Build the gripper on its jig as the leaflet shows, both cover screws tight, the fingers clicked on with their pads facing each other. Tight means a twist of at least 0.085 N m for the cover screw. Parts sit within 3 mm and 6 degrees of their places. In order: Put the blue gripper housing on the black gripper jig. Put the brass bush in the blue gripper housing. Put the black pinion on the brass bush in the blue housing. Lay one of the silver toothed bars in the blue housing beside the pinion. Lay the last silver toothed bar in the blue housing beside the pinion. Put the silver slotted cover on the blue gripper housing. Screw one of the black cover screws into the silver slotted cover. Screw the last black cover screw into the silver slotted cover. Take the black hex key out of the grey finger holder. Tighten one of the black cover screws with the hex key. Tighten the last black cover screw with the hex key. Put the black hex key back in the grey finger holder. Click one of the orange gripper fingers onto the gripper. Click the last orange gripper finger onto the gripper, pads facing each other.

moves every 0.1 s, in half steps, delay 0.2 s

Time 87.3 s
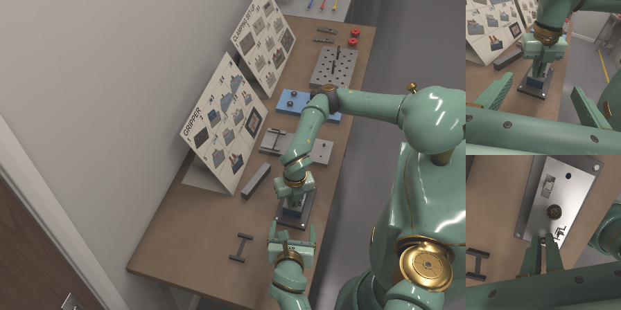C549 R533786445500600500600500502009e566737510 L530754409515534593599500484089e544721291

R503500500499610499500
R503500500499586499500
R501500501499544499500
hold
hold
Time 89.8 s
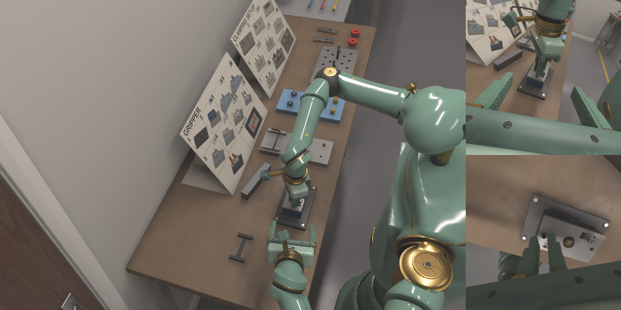C549 R533782445500600501458499591014e564715510 L530754409515534593599500484089e544721291

R500498500500384500500
R500500500500382500500e500484497
R500500500500382500500
R501498499500384500500
R501498499499384501500
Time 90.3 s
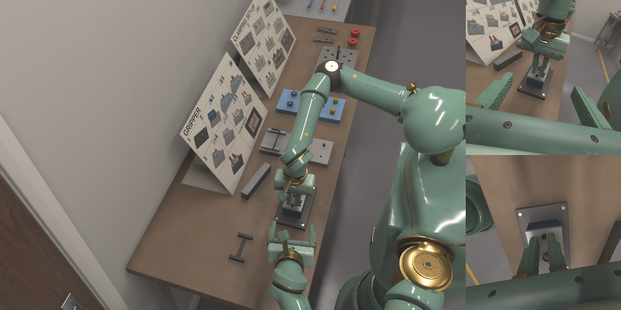C549 R533782445500600500400500504014e564709509 L530754409515534593599500484089e544721291

R501498499499382501500
R501500501500384500508
R500500500501384501500
R500500500501384501500
R501502499501392501500
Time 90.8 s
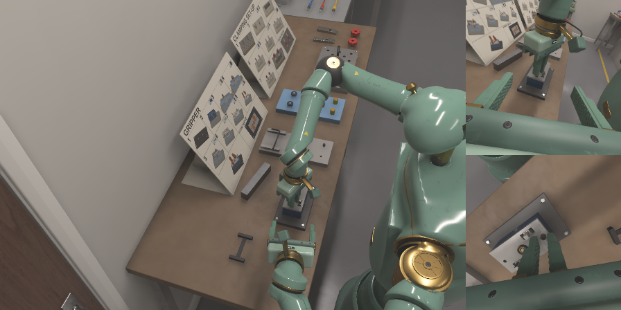C549 R533782445500600500449500414022e564703507 L530754409515534593599500484089e544721291

R501506501500408500500
R501514501500444500500
R501520501500480500500
R501516499
R501506499500500500478
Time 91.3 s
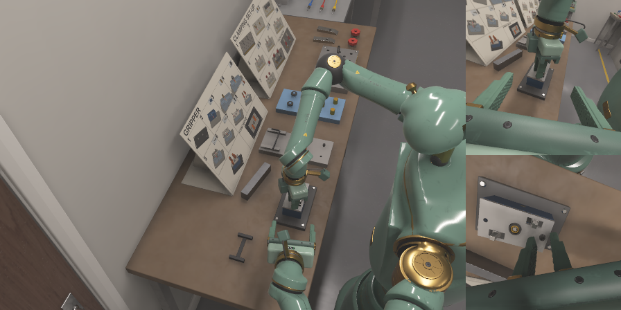C549 R533784445500600500524500403022e564703506 L530754409515534593599500484089e544721291

hold
hold
hold
R501500499500508500500
R501500499500548500500
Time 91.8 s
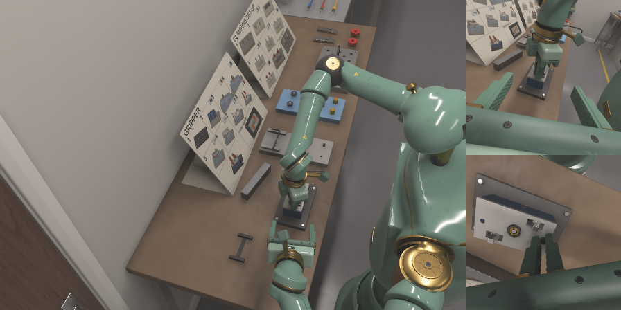C549 R533786445500600500524500403009e563703506 L530754409515534593599500484089e544721291

R501500499500588500500
R501500499499608499500
R500500500499612499500
R500500500499612499500
R500500500500612500500e501526510
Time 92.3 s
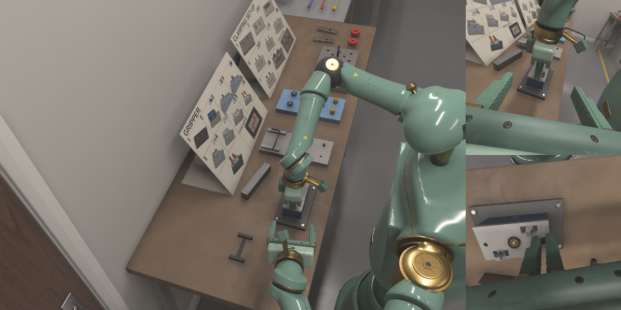C549 R533786445500600500461500408009e563706507 L530754409515534593599500484089e544721291

R500500500500612500500
R500500500499614499500
R501500501499612499500
R501500501500610500500
R501500501500612500500
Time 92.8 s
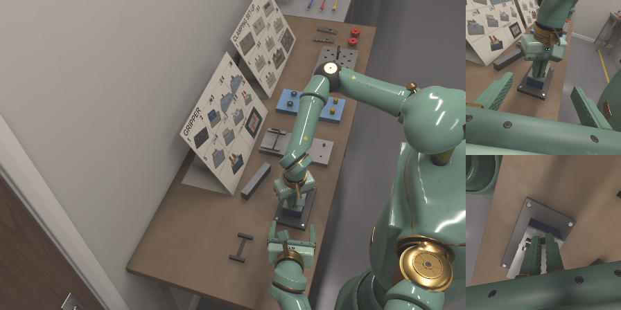C549 R533786445500600500401500488009e564712509 L530754409515534593599500484089e544721291

R503500500500614500500
R503500500500614500500
R503500500499610499500
R501500501499612499500
R503500500499612499500
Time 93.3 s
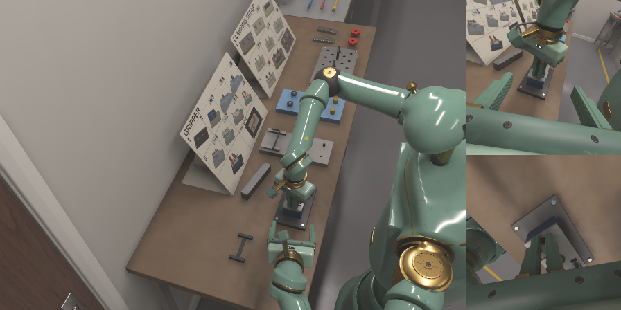C549 R533786445500600500440500580009e564719510 L530754409515534593599500484089e544721291

R503500500500612500500
R503500500500612500500e503536500
R503500500499614499500
R503500500499612499500
R501500499499612499500
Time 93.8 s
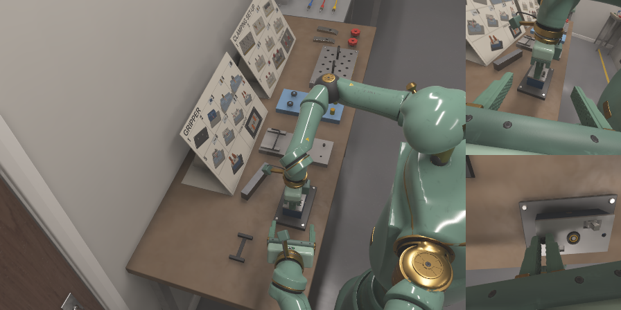C549 R533786445499600500538500592009e565727511 L530754409515534593599500484089e544721291

R501500499499610499500
R501500499499612499500
R500500500499612499500
R500500500499612499500
R500500500500612500500
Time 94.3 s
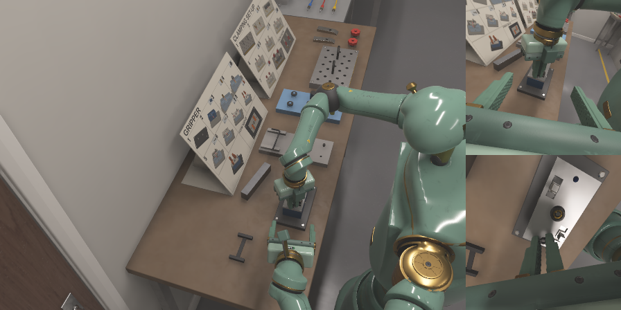C549 R533786445500600500599500513009e566736510 L530754409515534593599500484089e544721291

R501500499500612500500
R503500500500604500500
R501500499499564499500
R500500500499522499500
hold
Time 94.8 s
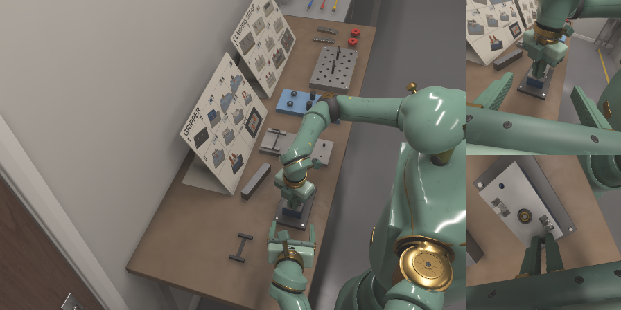C549 R533786445500600501566500425009e567743508 L530754409515534593599500484089e544721291

hold
R501500501500500500515
R501500501500500500505
hold
hold
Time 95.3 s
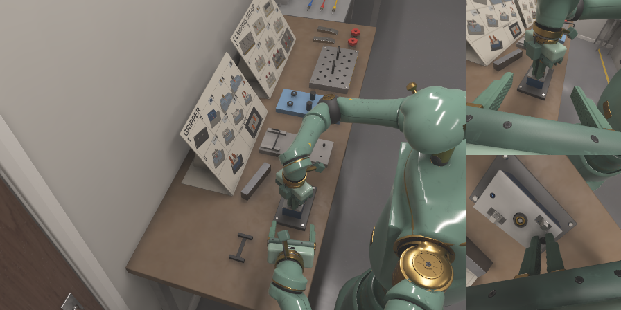C549 R533786445501600500562500422019e567744508 L530754409515534593599500484089e544721291

R501488499
R501468499
R503446506499496501500
R510426518500486500500
R522426543501470501540e511450540
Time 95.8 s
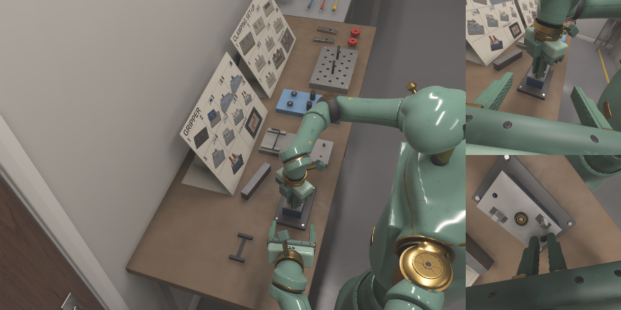C549 R533781445500600500563500422014e567740509 L530754409515534593599500484089e544721291

R536440568501450501540
R546464589500436500540
R549484601501430499530
R550496602501428499500
R550498602501428499500
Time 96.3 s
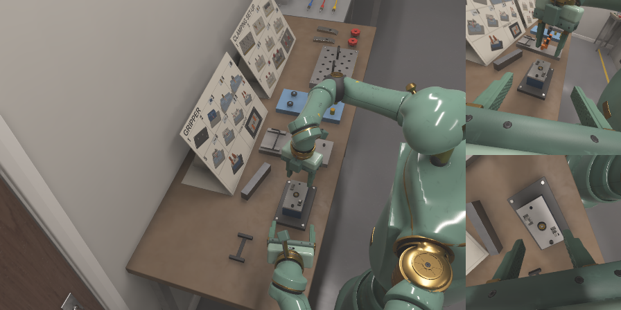C549 R541767462499600500589501453073e578728526 L530754409515534593599500484089e544721291

R550500602501428499500
R552500604503426500500
R552502604503426500500
R550504602501426499500
R549516598501428499500
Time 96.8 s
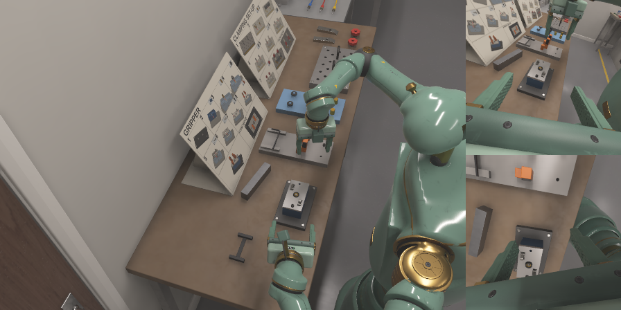C549 R555767489499600500598501519080e607722543 L530754409515534593599500484089e544721291

R546534592503430500500
R538554575503438500500
R524568550501454499500
R511566526501472499500
R506548514501484501500
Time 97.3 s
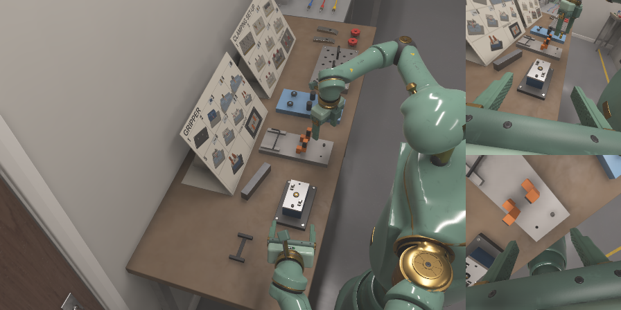C549 R566776512500600500569500573080e631722547 L530754409515534593599500484089e544721291

R504530507501492501500
R501518501
R500510500
R500504500500500500500
hold
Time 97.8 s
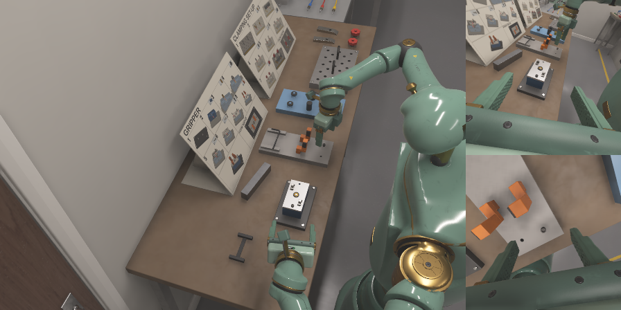C549 R568786515500600500560500580080e633724547 L530754409515534593599500484089e544721291

hold
R501518499500500500460
R501536499500500500460
R500538500500500500460
R500528500500500500484
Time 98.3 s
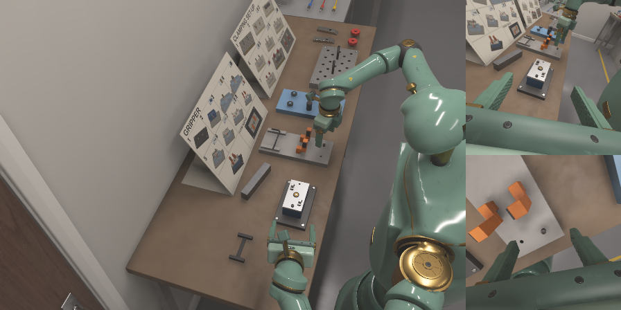C549 R568789515500600500560500580050e632725547 L530754409515534593599500484089e544721291

R501518501
R501512501
hold
hold
hold
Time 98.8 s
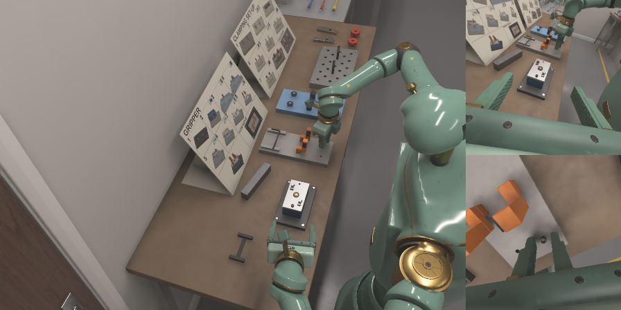C549 R568795515500600500560500580023e632726547 L530754409515534593599500484089e544721291

R501500499500500500477
hold
R500500500
R500500500
R500488500500498500500
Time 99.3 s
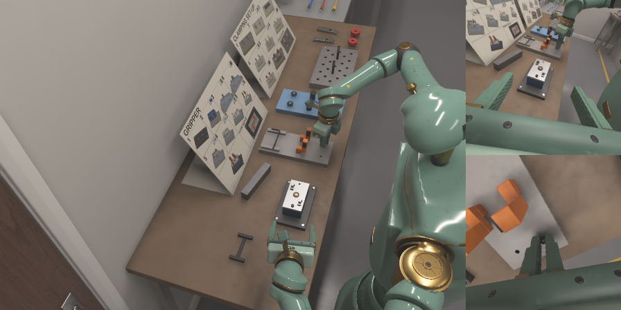C549 R568795515500600500560500580009e632726547 L530754409515534593599500484089e544721291

R500468497500496500500
R499442493500488500500
R496416490500472500500
R492404480500456500500
R485400470500440500500
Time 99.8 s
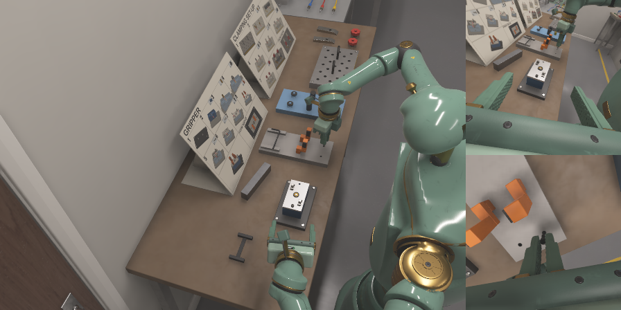C549 R567786514500600500554500584009e632723547 L530754409515534593599500484089e544721291

R478412457500420500500e449464497
R469434440501402499500
R464458432501392499500
R461480426500390500500
R461492426499390501500
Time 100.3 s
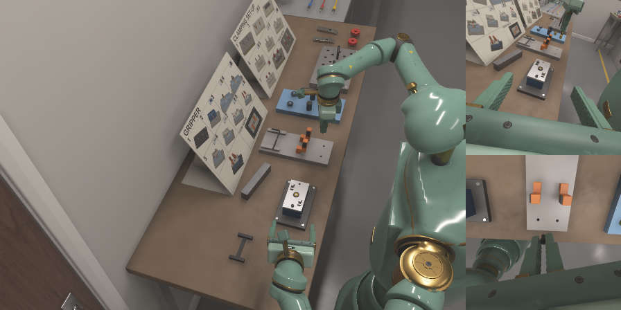C549 R561764503500600501485499599009e617715546 L530754409515534593599500484089e544720291

R461496426500390500500
R461500426500390500500
R459502425499388501500
R459512425499388501500
R461524426499388501500
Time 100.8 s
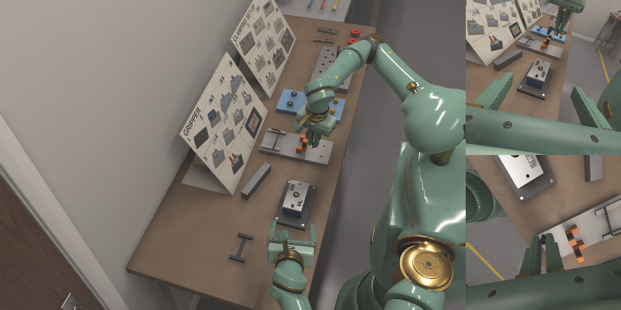C549 R550763483500600501408500538009e595711538 L530754409515534593599500484089e544720291

R468540439500402500500
R478558457499428501500
R486560474499454501500
R493544487499476501500
R497528494499488501500
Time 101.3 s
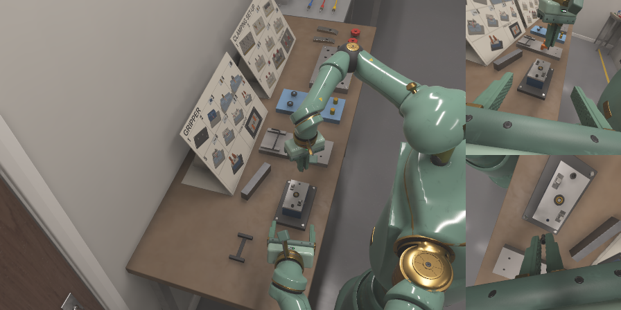C549 R542773468501600500411501455009e580713528 L530754409515534593599500484089e544720291

R499518499
R500510500
R503504500500500500500
hold
R500500500
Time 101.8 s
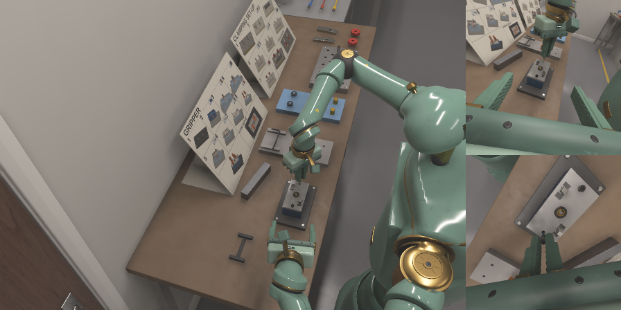C549 R541779466500600500415500448009e579715528 L530754409515534593599500484089e544720291

hold
hold
R500506500
R500512500
R500516500
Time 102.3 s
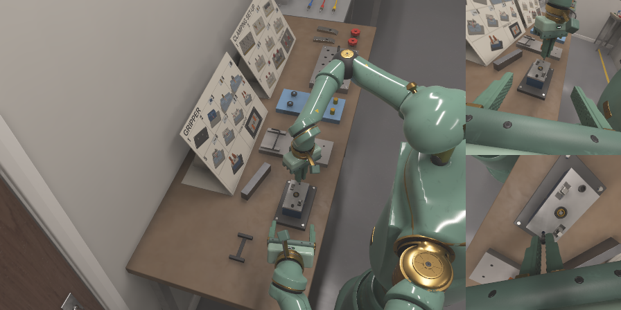C549 R541779466500600500415500448009e579716528 L530754409515534593599500484089e544720291

R500514500
R500512500
R501512501
hold
hold
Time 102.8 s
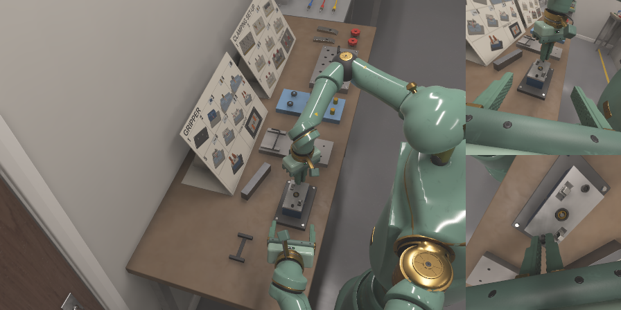C549 R541784467500600500415500448009e579718528 L530754409515534593599500484089e544720291

hold
R501504499
R501508499500508500500
R500506500500550500500
R499502501500594500500
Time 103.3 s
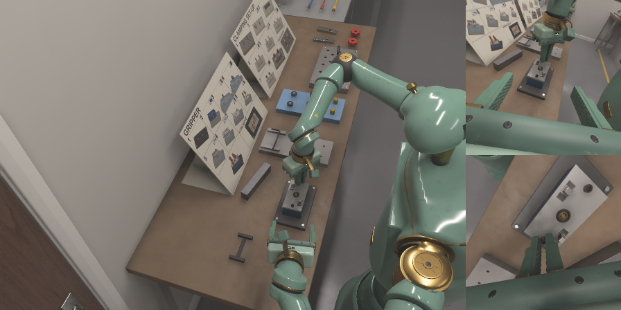C549 R541785466500600500414500449009e579719528 L530754409515534593599500484089e544720291

R500502503500616500500
R500502503500620500500
R500502503500620500500
R500502503500622500500
R500502503500622500500
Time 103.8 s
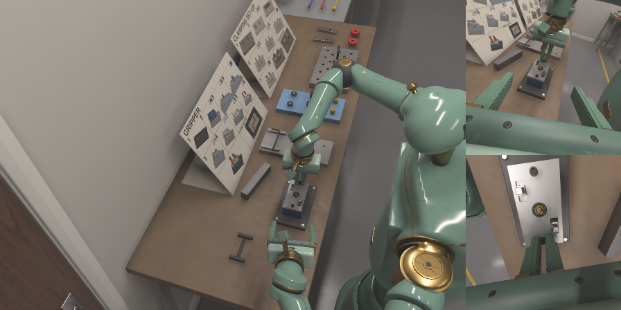C549 R541785466500600500410500544009e580725528 L530754409515534593599500484089e544720291

R501502504500622500500e506544497
R501502504500622500500
R503502503499620499500
R503502503500620500500
R503502503500622500500
